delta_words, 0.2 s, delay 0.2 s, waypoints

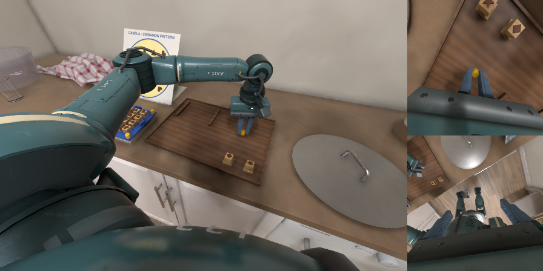R 288 -15 70, 0 100 0, 80 0 -60, 110. L 137 375 412, 0 100 0, -100 0 5, 15. Base. Head 37 44. Camera 1346, 0 70 72, 100 0 0

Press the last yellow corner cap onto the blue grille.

R right 0 L left 84 up 29 away 33 ccw 1 close 6 B500500500 E499499
